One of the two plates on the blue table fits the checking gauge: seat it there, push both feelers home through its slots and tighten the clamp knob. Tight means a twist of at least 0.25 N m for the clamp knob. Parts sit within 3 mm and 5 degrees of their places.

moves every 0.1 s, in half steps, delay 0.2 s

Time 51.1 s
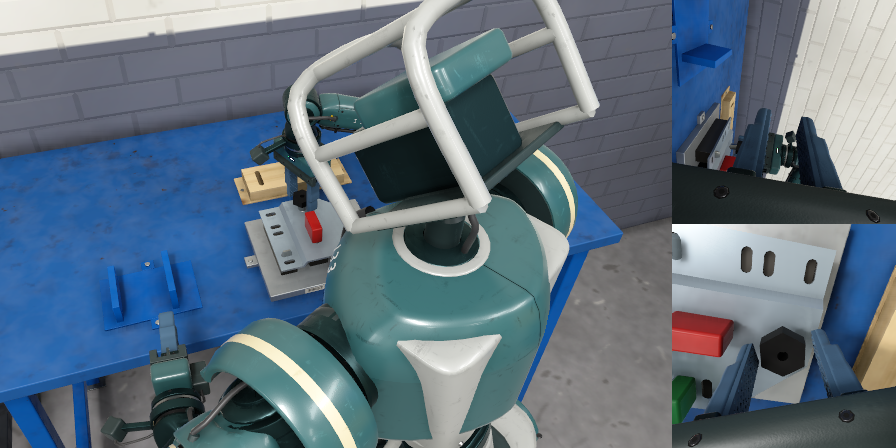C544 R489707482500600499420500559048e562667487 L442687393474498597501400498024e425652282

R500500500500386500500
R500500500500384500500
R500500500500384500500
R500500500500384500500
R500500500500384500500
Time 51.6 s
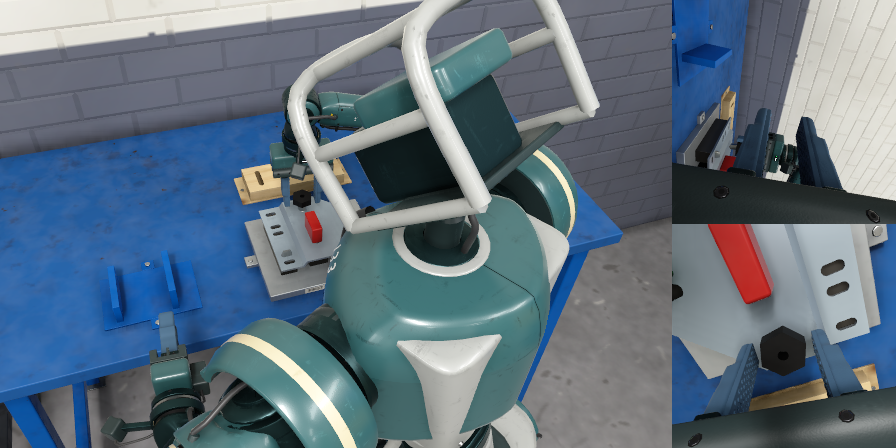C544 R489707482500600499408500460048e562664488 L442687393474498597501400498024e425652282

R500500500500384500500
R500498500500384500500
R502500500500384500500
R502500500500384500500
R500500500500386500500
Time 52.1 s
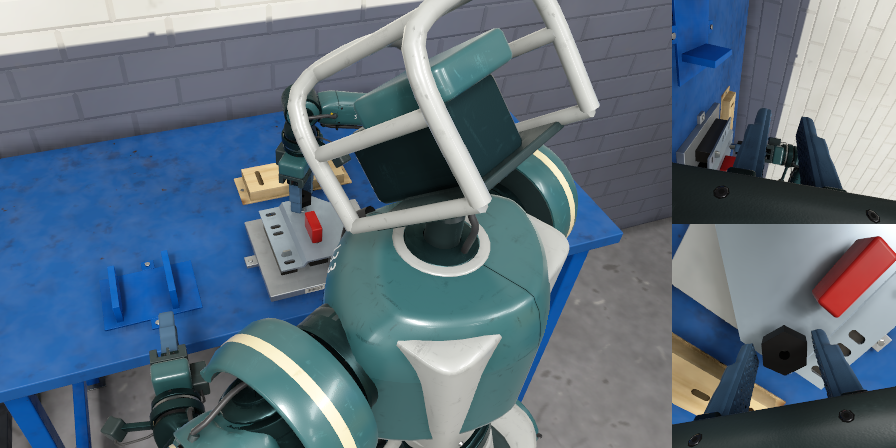C544 R489707482501600500489500401048e562662489 L442687393474498597501400498024e425652282

R498500500500386500500
R500500500500386498500
R500500500500384498500
R500500500498384500500
R500500500498384500500
